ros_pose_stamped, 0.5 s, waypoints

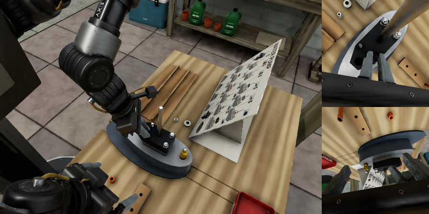R 468 -9 992, 17 56 -81, -96 29 0, 110. L 473 173 947, 41 16 -90, 38 -93 0, 12. Base. Camera 602 -128 1468, -18 61 -77, 94 34 5
right_pose: {position: {x: 0.4684, y: -0.0093, z: 0.9922}, orientation: {x: -0.565, y: 0.765, z: 0.185, w: 0.249}}
right_gripper: {position: 0.1099}
left_pose: {position: {x: 0.4728, y: 0.1728, z: 0.9473}, orientation: {x: -0.957, y: -0.186, z: -0.220, w: 0.043}}
left_gripper: {position: 0.0121}
base: {forward: 0.0000, left: 0.0000, turn_left: 0.000}

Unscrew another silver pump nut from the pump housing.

right_pose: {position: {x: 0.4687, y: -0.0089, z: 0.9921}, orientation: {x: -0.565, y: 0.765, z: 0.185, w: 0.249}}
left_pose: {position: {x: 0.4736, y: 0.1722, z: 0.9473}, orientation: {x: -0.899, y: -0.377, z: -0.205, w: 0.088}}
left_gripper: {position: 0.0000}
base: {forward: 0.0001, left: 0.0000, turn_left: 0.000}
